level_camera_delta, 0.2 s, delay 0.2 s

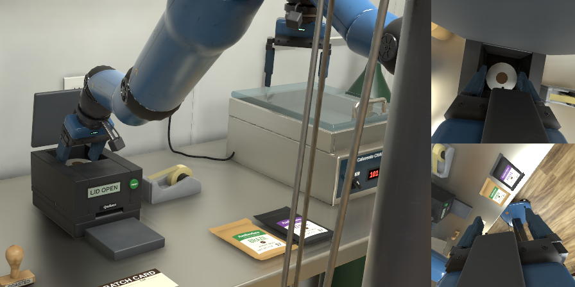R 176 273 1275, 0 100 0, 100 0 -10, 94. L -275 499 1376, -31 87 39, 77 0 63, 70. Camera 620, 2 31 95, 100 -7 0

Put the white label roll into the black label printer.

R499500500 L499480499500500500503
